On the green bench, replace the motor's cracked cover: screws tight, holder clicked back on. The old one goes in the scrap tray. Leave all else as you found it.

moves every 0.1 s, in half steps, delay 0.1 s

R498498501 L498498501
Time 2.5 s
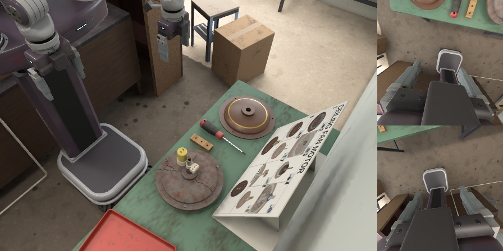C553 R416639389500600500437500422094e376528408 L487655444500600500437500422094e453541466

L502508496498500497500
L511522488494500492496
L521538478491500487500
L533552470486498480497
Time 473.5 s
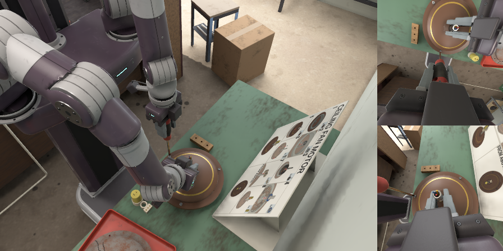C553 R501692358534571562587501451019e455589334 L483668373500600500456500410033e471547398

L501498504498422501500
L499498503500420500500
L498498501500420500500
L497498499500420500500
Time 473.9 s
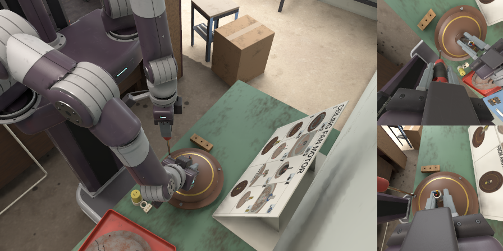C553 R501692358534571562587501451019e455589334 L483668373500600500513500401033e471546398

L498498501500420500500
L498498501500422500500
L498498501500422500500
L498498501500420500500
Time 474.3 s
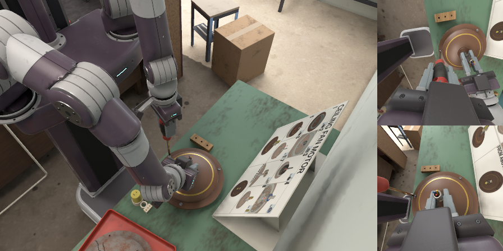C553 R501692358534571562587501451019e455589334 L483668373500600500566500425033e471547398

L500498500500420500500
L500498500500422500500
L497498502499424498500
L495498503499436498500
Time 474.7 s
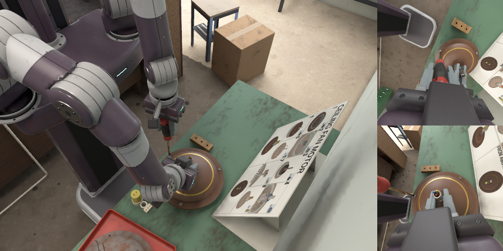C553 R501692358534571562587501451019e455589334 L483668373500600500596500473033e471546398

L497498502500454500500
L498502501500476500500
L498508501
L498510501
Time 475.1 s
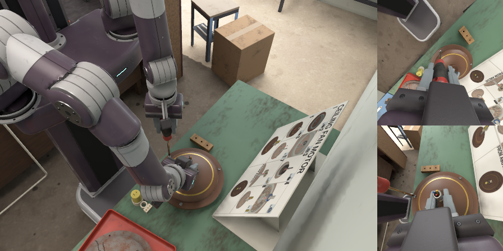C553 R501692358534571562587501451019e455589334 L483669373500600500600500495033e471547398

L498508501500502500500
L497504502502516499500
L498502501502534499500
L501502502501556502500
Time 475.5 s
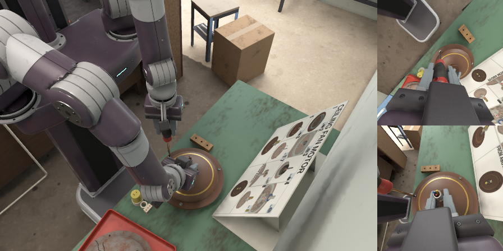C553 R501692358534571562587500451019e455589334 L483670373501600500599499483033e471548397

L501502502501572502500
L499502503500578500500
L498502504499580498500
L498502504499582498500
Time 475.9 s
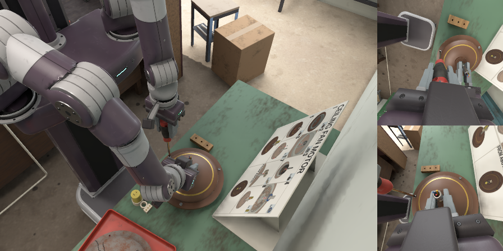C553 R501692358534571562587501451019e455589334 L483670373500600499576500434033e472548397

L498502501502582499500
L498502501502580499500
L499500503500580500500
L499500503500582500500
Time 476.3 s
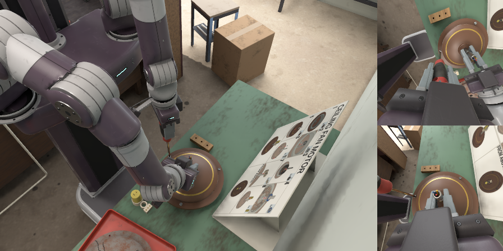C553 R501692358534571562587501451019e455589334 L483670373500600499526500404033e472548397

L498500501502582499500
L498500501502580499500
L499500503500578500500
L498500504500578500500
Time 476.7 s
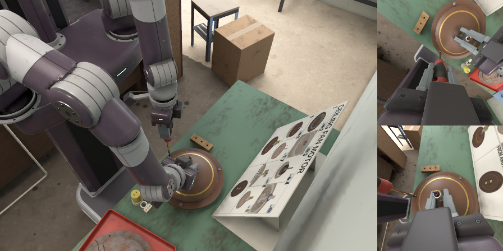C553 R501692358534571562587501451019e455589334 L483670373500600500467499405033e472548397

L498500501502580499500
L498500501502580499500
L499500503500580500500
L499500503500580500500
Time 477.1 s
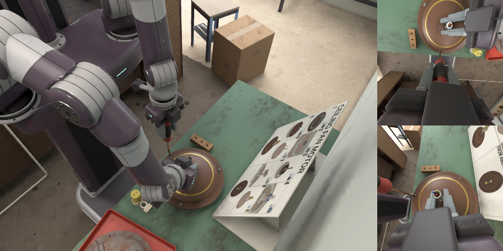C553 R501692358534571562587501451019e455589334 L483670373499600500420499440033e472548397

L497500502501578497500
L497500502501578497500
L499500503500580500500
L499500503500580500500
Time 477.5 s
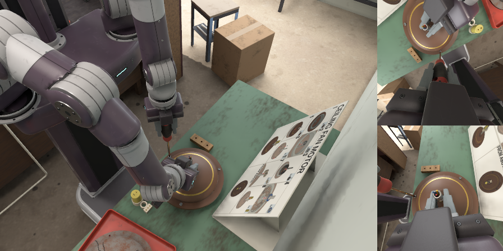C553 R501692358534571562587501451019e455589334 L483670373500600499400500494033e472548397

L498500501502578499500
L498500501502580499500
L498500501502580499500
L499500503500578500500
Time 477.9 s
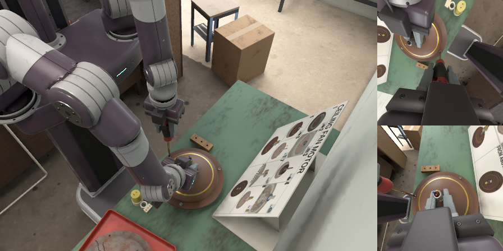C553 R501692358534571562587501451019e455589334 L483670373500600500414500551033e472548397

L498500501500578500500
L498500501500580500500
L498500501500580500500
L499500503500578500500
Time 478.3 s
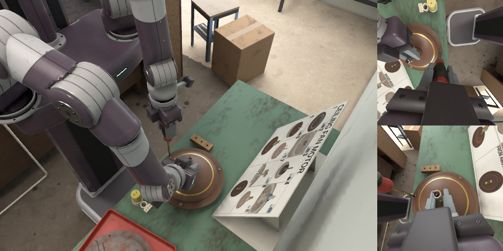C553 R501692358534571562587501451019e455589334 L483670373500600500456500590033e472548397

L496500505499576498500
L495500503501564497500
L497500502502546499500
L499496503501524502500
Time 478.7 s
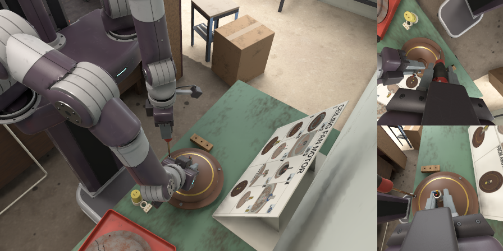C553 R501692358534571562587501451019e455589334 L483670373501600500502500600033e471548397

L499492503501508502500
L498488501
L498490501
L497492499
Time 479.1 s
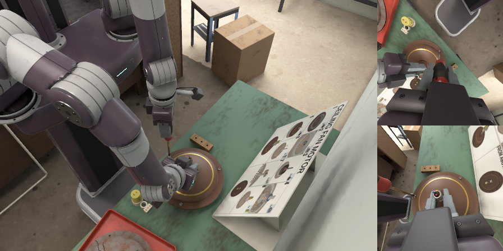C553 R501692358534571562587501451019e455589334 L483668373500600500505500600033e471547398

hold
hold
hold
L500498500500484500500
L500498500500464500500
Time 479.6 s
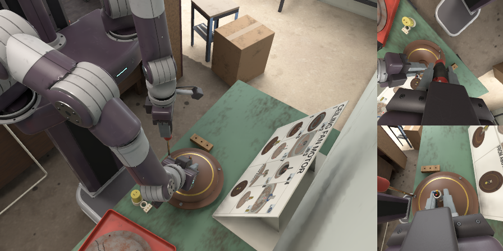C553 R501692358534571562587501451019e455589334 L483668373500600500504500600033e471546398

L498498501500444500500
L498498501500430500500
L498498501500422500500
L498498501500422500500
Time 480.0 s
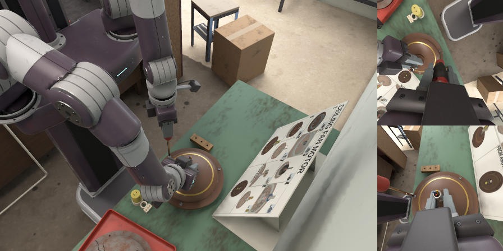C553 R501692358534571562587501451019e455589334 L483668373500600500461500592033e471546398

L498498501500422500500
L498498501500420500500
L498498501500420500500
L498498501500422500500
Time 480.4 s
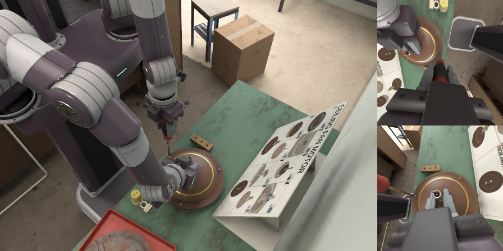C553 R501692358534571562587501451019e455589334 L483668373500600500416500555033e471546398

L498498501500422500500
L498498501500420500500
L498498501500420500500
L498498501500422500500
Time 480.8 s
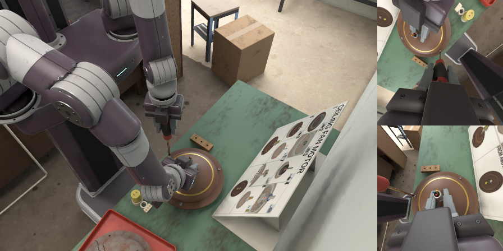C553 R501692358534571562587501451019e455589334 L483668373500600500400500499033e471546398

L498498501500422500500
L498498501500420500500
L498500501500420500500
L498500501500420500500
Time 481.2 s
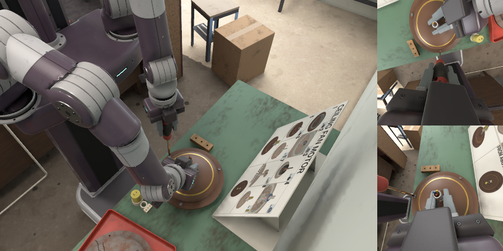C553 R501692358534571562587501451019e455589334 L483668373500600500417500444033e471546398

L498498501500422500500
L498498501500422500500
L500498500500420500500
L500498500500420500500
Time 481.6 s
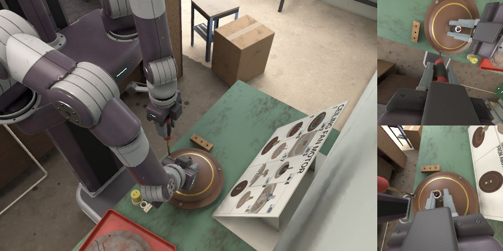C553 R501692358534571562587501451019e455589334 L483668373500600500462500407033e472547398

L497498502499422498500
L497498502499422498500
L501498504498420501500
L501498504498420501500
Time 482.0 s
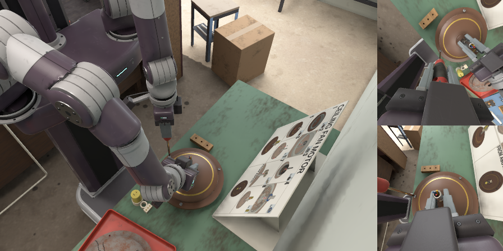C553 R501692358534571562587501451019e455589334 L483668373500600500520500402033e472546398

L498498501500420500500
L498498501500422500500
L498498501500422500500
L498498501500420500500
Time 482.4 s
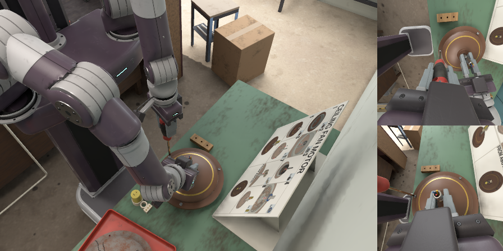C553 R501692358534571562587501451019e455589334 L483668373500600500571500430033e472546398

L498498501500420500500
L497498502500424500500
L497498502500438500500
L498498501500454500500
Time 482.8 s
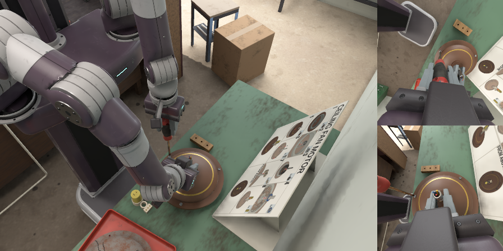C553 R501692358534571562587501451019e455589334 L483668373500600500598500479033e472546398

L498504501500476500500
L498508501500492500500
L498508501
L497506502499502498500
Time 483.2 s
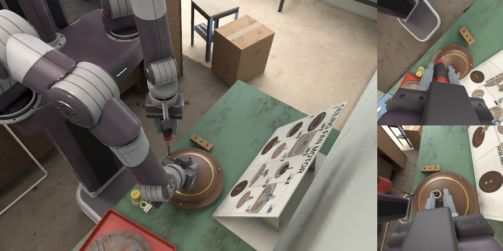C553 R501692358534571562587501451019e455589334 L483669373500600500600500495033e472547397

L497504502502516499500
L497502502502534499500
L498502504500556500500
L499502503500572500500
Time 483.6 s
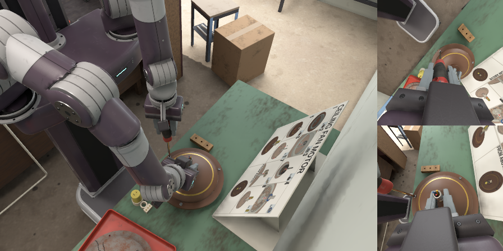C553 R501692358534571562587501451019e455589334 L483670373501600499598499478033e472547397

L500502500503580501500
L498502501502580499500
L499502503500580500500
L499502503500582500500
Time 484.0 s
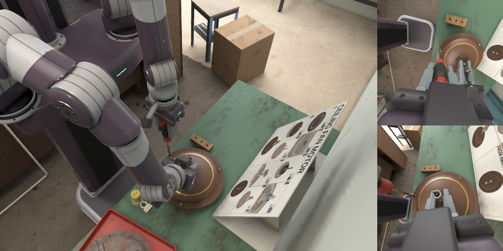C553 R501692358534571562587501451019e455589334 L483670373500600499570499429033e472548397

L498502501502582499500
L498502501502582499500
L498502501502580499500
L499502503500580500500
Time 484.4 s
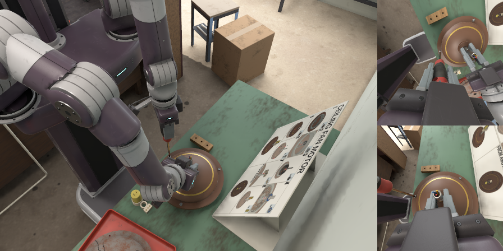C553 R501692358534571562587501451019e455589334 L483670373500600500519500402033e472548397

L499502503500582500500
L498502501502582499500
L498502501502582499500
L497502502502580499500
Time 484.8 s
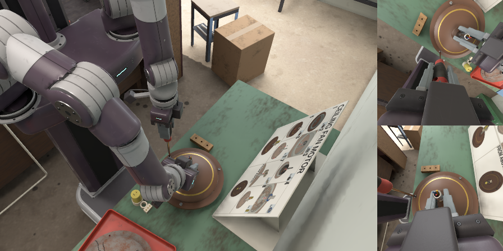C553 R501692358534571562587501451019e455589334 L483670373500600500461500408033e472548397

L499502503500580500500
L499502503500580500500
L498502501502580499500
L498502501502582499500
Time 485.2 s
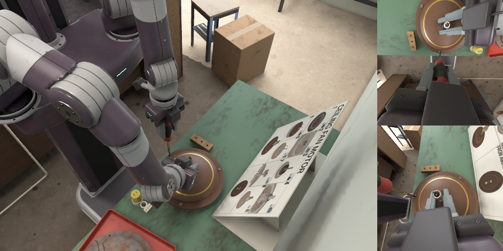C553 R501692358534571562587501451019e455589334 L483670373499600499417499445033e472548397

L498502501502582499500
L499502503500582500500
L498502504499582498500
L498502504499580498500
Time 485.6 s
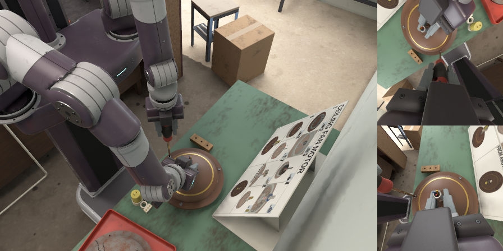C553 R501692358534571562587501451019e455589334 L483670373499600499400499501033e472548397

L497502502501580497500
L500502500502582499500
L500502500502582499500
L501502502500580500500
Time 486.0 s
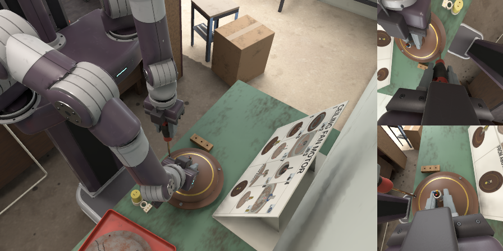C553 R501692358534571562587501451019e455589334 L483670373500600500417500556033e472548396

L499502503499580498500
L499502503499582498500
L498502501501582497500
L498502501501578497500
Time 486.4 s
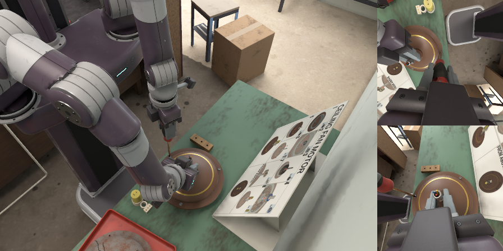C553 R501692358534571562587501451019e455589334 L483670373499600500463500593033e472548396

L498502504499564498500
L499502503500548500500
L499502503500526500500
hold
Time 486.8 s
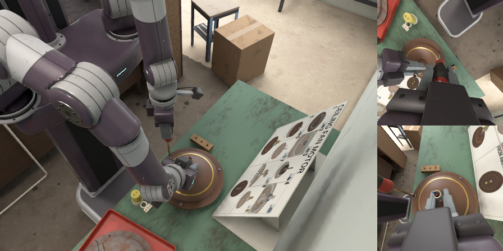C553 R501692358534571562587501451019e455589334 L483670373500600500503500600033e472548397

hold
L497502499502502499500
hold
hold
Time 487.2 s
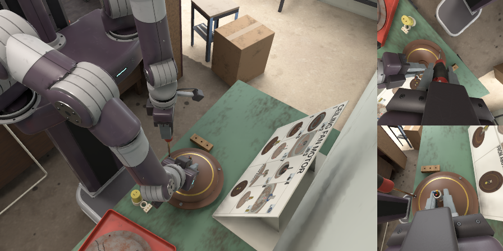C553 R501692358534571562587501451019e455589334 L483670373500600500505500600033e472548396

L497498502
L497494502
L497490502
L498488501501498502500
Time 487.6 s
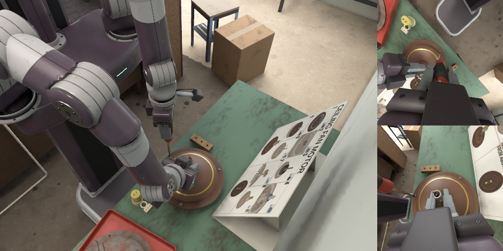C553 R501692358534571562587501451019e455589334 L483670373500600500505500600033e472547397

L498490501500484500500
L500496500500468500500
L498498501500448500500
L498498501500434500500
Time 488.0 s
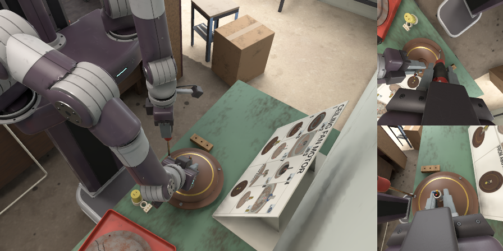C553 R501692358534571562587501451019e455589334 L483668373500600500488500599033e472547397

L498498501500426500500
L498500501500424500500
L498500501500426500500
L498498501500426500500
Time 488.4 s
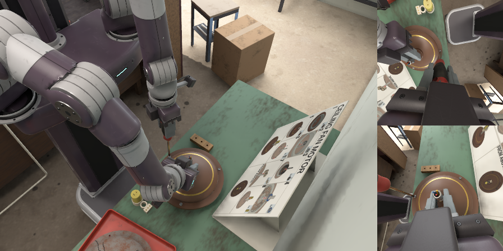C553 R501692358534571562587501451019e455589334 L483668373500600500438500579033e472547397

L498498501500424500500
L498498501500424500500
L498498501500426500500
L498498501500426500500
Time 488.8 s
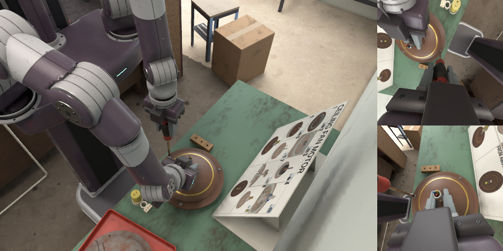C553 R501692358534571562587501451019e455589334 L483668373500600500406500534033e472547397

L498498501500424500500
L498498501500424500500
L498498501500424500500
L500498500500426500500
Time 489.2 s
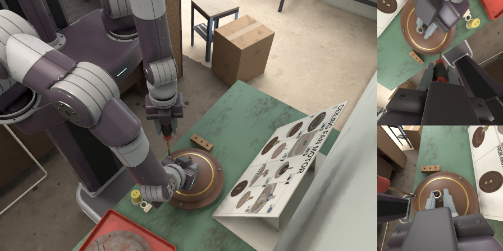C553 R501692358534571562587501451019e455589334 L483668373500600500402500479033e472547397

L500498500500426500500
L498498501500424500500
L498498501500424500500
L495498503499424498500
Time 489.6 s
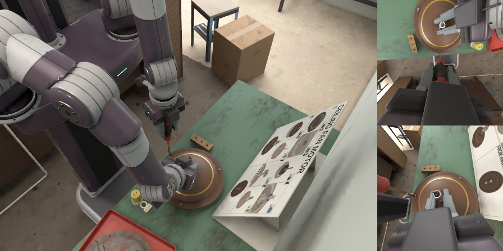C553 R501692358534571562587501451019e455589334 L483668373500600500428500430033e472547397

L497498502499424498500
L501498504498426501500
L501498504498426501500
L498498501500424500500
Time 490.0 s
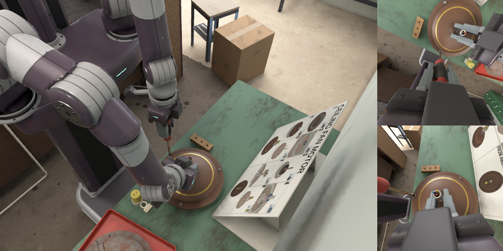C553 R501692358534571562587501451019e455589334 L483668373500600499476499403033e472546398

L497498502500424500500
L498498501500426500500
L498498501500426500500
L500498500500424500500
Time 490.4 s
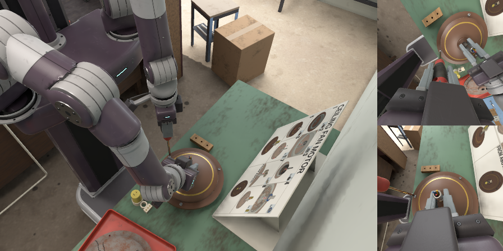C553 R501692358534571562587501451019e455589334 L483668373500600500531500405033e472546398

L500498500500424500500
L498498501500424500500
L497498499500426500500
L497498499500426500500
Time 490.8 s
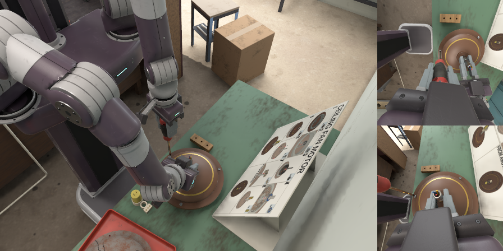C553 R501692358534571562587501451019e455589334 L483668373500600500577500436033e472547397

L498498501500424500500
L497498502499426498500
L497498502499440498500
L498498501500458500500
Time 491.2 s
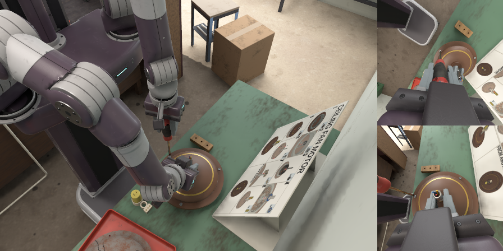C553 R501692358534571562587501451019e455589334 L483668373500600500599500485033e472546397

L498498501500478500500
L498498501500492500500
hold
hold
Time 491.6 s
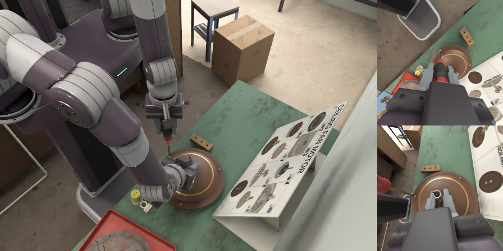C553 R501692358534571562587501451019e455589334 L483668373500600500600500500033e472546397

L498502501
L498506501
L498508501
L497506502
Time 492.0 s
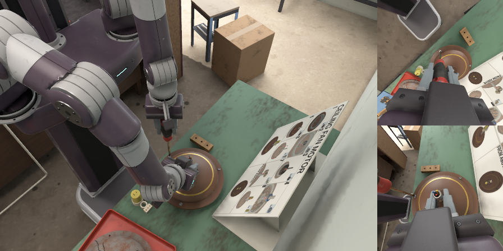C553 R501692358534571562587501451019e455589334 L483669373500600500600500500033e472547397

L499506503500510500500
L499504503500524500500
L498504501502544499500
L498504501502558499500
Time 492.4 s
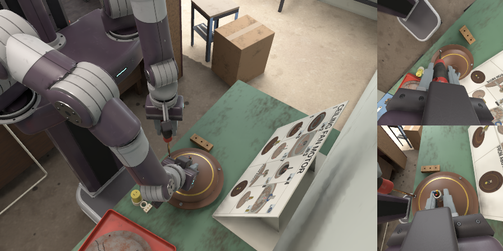C553 R501692358534571562587501451019e455589334 L483670373500600499599500488033e472548396

L499504503500560500500
L499504503500554500500
L499504503500534500500
hold
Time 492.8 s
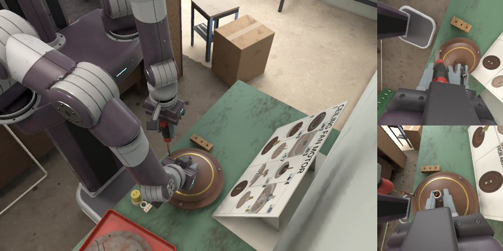C553 R501692358534571562587501451019e455589334 L483670373500600500586500450033e472548396

L499504503
hold
L498504504499506498500
L498504504499528498500
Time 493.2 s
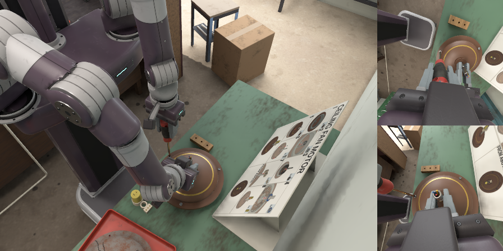C553 R501692358534571562587501451019e455589334 L483670373500600499585500447033e472548396

L497504499502548499500
L497504499502538499500
Le500510507
hold
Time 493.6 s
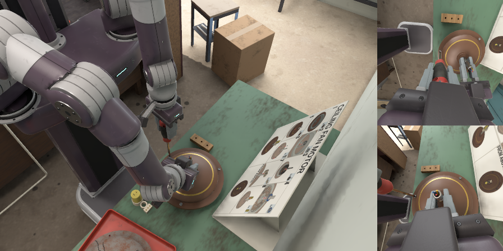C553 R501692358534571562587501451019e455589334 L483670373500600500570500428033e472548397

hold
L499504503500528500500
L499504503500552500500
L499504503500540500500
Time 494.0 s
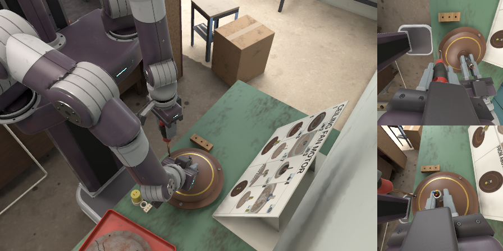C553 R501692358534571562587501451019e455589334 L483670373500600499555500417033e472548397

hold
hold
hold
L499504503500528500500
